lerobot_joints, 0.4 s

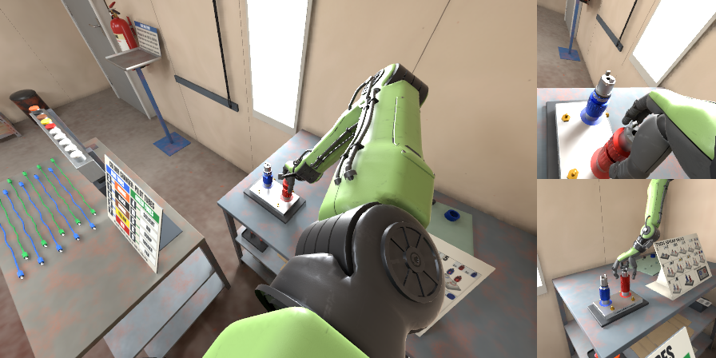R joints -64 101 102 -36 145, 360 -527 974, 8 6 -100, 68 -73 1, 60, tips 15 10 124, 24 85 125, 7 85 126, -10 41 61. Torso joints 877. Base. Head -52 50. Camera 98 -61 1628, 39 -51 -77, -79 -61 0
{"j1.pos": -63.9, "j2.pos": 101.5, "j3.pos": 102.3, "j4.pos": -36.1, "j5.pos": 144.9, "grip.pos": 62, "thumb_x.pos": 14.6, "thumb_y.pos": 10.0, "thumb_z.pos": 124.5, "index_x.pos": 24.0, "index_y.pos": 85.1, "index_z.pos": 125.4, "middle_x.pos": 7.0, "middle_y.pos": 84.6, "middle_z.pos": 125.9, "ring_x.pos": -9.8, "ring_y.pos": 40.9, "ring_z.pos": 60.9, "t1.pos": 876.9, "forward.pos": 0.0, "left.pos": 0.0, "turn_left.pos": 0.0, "pan.pos": -52.1, "tilt.pos": 50.0}

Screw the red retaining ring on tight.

{"j1.pos": -64.4, "j2.pos": 102.7, "j3.pos": 102.2, "j4.pos": -35.6, "j5.pos": 140.7, "grip.pos": 64, "thumb_x.pos": 14.7, "thumb_y.pos": 8.8, "thumb_z.pos": 124.4, "index_x.pos": 23.5, "index_y.pos": 85.3, "index_z.pos": 125.4, "middle_x.pos": 6.4, "middle_y.pos": 85.6, "middle_z.pos": 125.1, "ring_x.pos": -9.8, "ring_y.pos": 40.1, "ring_z.pos": 65.8, "t1.pos": 876.9, "forward.pos": 0.1, "left.pos": 0.0, "turn_left.pos": 0.0, "pan.pos": -52.1, "tilt.pos": 50.0}
